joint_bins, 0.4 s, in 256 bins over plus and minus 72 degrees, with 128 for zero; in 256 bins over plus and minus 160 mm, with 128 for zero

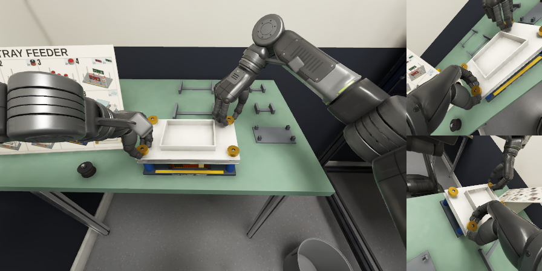R joints 102 19 -72 58 118 -99 -76, 558 -70 103, 0 0 -100, -54 84 0, 23, tips 15 28 124, 23 66 125, 7 66 125, -10 40 64, -21 39 58. L joints 130 54 -103 133 74 -74 74, 441 157 103, 0 0 -100, -99 16 0, 22, tips 15 -28 124, 24 -64 126, 6 -66 126, -10 -40 64, -21 -39 57. Torso joints 163. Base. Head 1 35. Camera 180 2 422, 69 1 -72, 1 -100 0

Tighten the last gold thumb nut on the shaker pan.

128 149 124 165 115 167 193 21 128 130 128 128 126 129 128 127 128 128 128 125 128 128 126 119 141 134 115 159 155 40 17 128 127 128 128 128 128 128 129 127 128 128 125 129 127 126 127 128 128 128 128 128
